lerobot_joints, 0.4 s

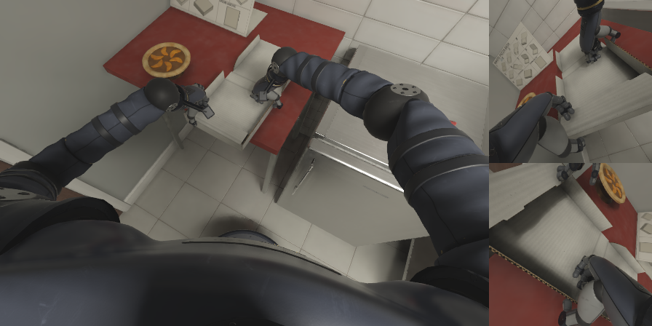R joints 70 -1 -100 41 83 -50 -24, 619 17 866, 0 -35 -93, 40 86 -32, 27, tips 16 17 107, 17 73 104, 6 44 74, -10 40 66, -21 39 60. L joints 20 45 -37 113 24 -71 32, 497 236 921, 0 10 -99, -98 18 2, 45, tips 19 -15 125, 23 -78 125, 7 -71 126, -12 -139 103, -21 -39 59. Torso joints 809. Base. Head 11 66. Camera 99 8 1498, 41 8 -91, 18 -98 0
{"right_j1.pos": 70.0, "right_j2.pos": -1.5, "right_j3.pos": -99.9, "right_j4.pos": 40.5, "right_j5.pos": 82.9, "right_j6.pos": -49.6, "right_j7.pos": -23.8, "right_grip.pos": 28, "right_thumb_x.pos": 15.8, "right_thumb_y.pos": 16.9, "right_thumb_z.pos": 106.5, "right_index_x.pos": 16.9, "right_index_y.pos": 73.3, "right_index_z.pos": 104.4, "right_middle_x.pos": 6.1, "right_middle_y.pos": 43.8, "right_middle_z.pos": 74.1, "right_ring_x.pos": -9.6, "right_ring_y.pos": 40.2, "right_ring_z.pos": 65.9, "right_little_x.pos": -21.5, "right_little_y.pos": 39.2, "right_little_z.pos": 59.8, "left_j1.pos": 19.7, "left_j2.pos": 44.7, "left_j3.pos": -37.1, "left_j4.pos": 112.9, "left_j5.pos": 24.4, "left_j6.pos": -70.6, "left_j7.pos": 32.4, "left_grip.pos": 46, "left_thumb_x.pos": 19.3, "left_thumb_y.pos": -15.0, "left_thumb_z.pos": 124.8, "left_index_x.pos": 23.1, "left_index_y.pos": -77.7, "left_index_z.pos": 124.6, "left_middle_x.pos": 6.9, "left_middle_y.pos": -71.4, "left_middle_z.pos": 126.2, "left_ring_x.pos": -12.4, "left_ring_y.pos": -138.7, "left_ring_z.pos": 102.7, "left_little_x.pos": -21.5, "left_little_y.pos": -39.3, "left_little_z.pos": 59.4, "t1.pos": 809.2, "forward.pos": 0.0, "left.pos": 0.0, "turn_left.pos": 0.0, "pan.pos": 10.6, "tilt.pos": 65.9}

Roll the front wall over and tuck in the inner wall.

{"right_j1.pos": 67.5, "right_j2.pos": -6.8, "right_j3.pos": -100.0, "right_j4.pos": 30.1, "right_j5.pos": 84.5, "right_j6.pos": -51.5, "right_j7.pos": -29.3, "right_grip.pos": 40, "right_thumb_x.pos": 15.0, "right_thumb_y.pos": 17.2, "right_thumb_z.pos": 106.5, "right_index_x.pos": 14.8, "right_index_y.pos": 97.3, "right_index_z.pos": 109.7, "right_middle_x.pos": 6.1, "right_middle_y.pos": 43.8, "right_middle_z.pos": 74.2, "right_ring_x.pos": -9.7, "right_ring_y.pos": 40.3, "right_ring_z.pos": 65.5, "right_little_x.pos": -21.0, "right_little_y.pos": 39.3, "right_little_z.pos": 59.1, "left_j1.pos": 7.8, "left_j2.pos": 47.1, "left_j3.pos": -37.8, "left_j4.pos": 118.5, "left_j5.pos": 4.2, "left_j6.pos": -52.9, "left_j7.pos": 34.9, "left_grip.pos": 50, "left_thumb_x.pos": 19.3, "left_thumb_y.pos": -15.4, "left_thumb_z.pos": 124.5, "left_index_x.pos": 23.5, "left_index_y.pos": -78.5, "left_index_z.pos": 124.8, "left_middle_x.pos": 0.1, "left_middle_y.pos": -79.4, "left_middle_z.pos": 124.0, "left_ring_x.pos": -15.9, "left_ring_y.pos": -136.4, "left_ring_z.pos": 105.8, "left_little_x.pos": -21.4, "left_little_y.pos": -39.3, "left_little_z.pos": 59.3, "t1.pos": 807.6, "forward.pos": 0.0, "left.pos": 0.0, "turn_left.pos": 0.0, "pan.pos": 10.6, "tilt.pos": 65.9}
